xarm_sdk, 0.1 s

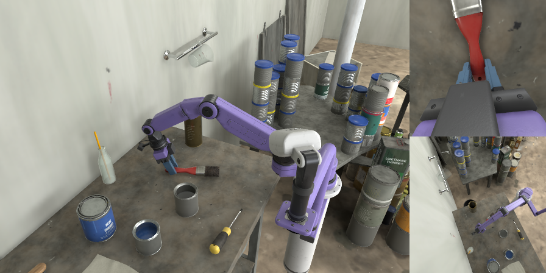R 542 133 16, -31 -14 -94, -41 91 0, 30. Camera -70 960 902, 40 -71 -58, -88 -48 -2
arm.set_servo_cartesian([542.4, 132.7, 16.1, -179.9, -20.0, -155.8])
arm.set_gripper_position(275)

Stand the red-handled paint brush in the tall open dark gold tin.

arm.set_servo_cartesian([542.3, 132.7, 18.6, -179.9, -19.9, -155.8])
arm.set_gripper_position(1)
